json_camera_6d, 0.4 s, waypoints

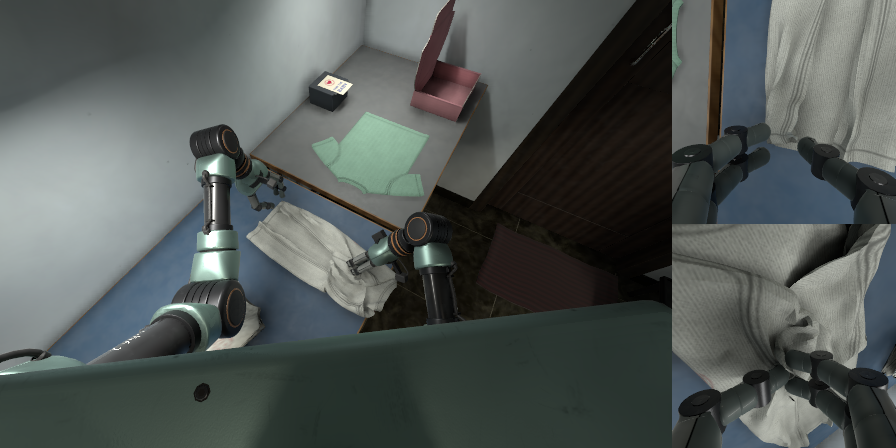R 54 106 699, -56 40 73, -67 31 -68, 0, tips 0 -4 139, 12 9 142, -12 7 142. L -173 -71 737, 30 37 88, -48 85 -20, 22, tips 0 20 146, 12 -19 147, -12 -19 147. Base. Camera 1476, 0 -49 -87
{"right": {"position": [0.054, 0.106, 0.699], "rotation": [0.494, 0.864, -0.095, -0.668, 0.308, -0.678], "gripper": 0.000, "thumb": [0.000, -0.004, 0.139], "index": [0.012, 0.009, 0.142], "middle": [-0.012, 0.007, 0.142]}, "left": {"position": [-0.173, -0.071, 0.737], "rotation": [0.827, 0.359, -0.433, -0.477, 0.855, -0.203], "gripper": 0.022, "thumb": [0.000, 0.020, 0.146], "index": [0.012, -0.019, 0.147], "middle": [-0.012, -0.019, 0.147]}, "base": [0.000, 0.000, 0.000]}

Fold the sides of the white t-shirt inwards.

{"right": {"position": [0.054, 0.109, 0.700], "rotation": [0.495, 0.864, -0.095, -0.667, 0.308, -0.678], "gripper": 0.000, "thumb": [0.000, 0.009, 0.133], "index": [0.012, -0.004, 0.138], "middle": [-0.012, -0.004, 0.139]}, "left": {"position": [-0.173, -0.071, 0.737], "rotation": [0.827, 0.359, -0.433, -0.477, 0.855, -0.203], "gripper": 0.022, "thumb": [0.000, 0.019, 0.146], "index": [0.012, -0.019, 0.147], "middle": [-0.012, -0.019, 0.147]}, "base": [0.000, 0.000, 0.000]}
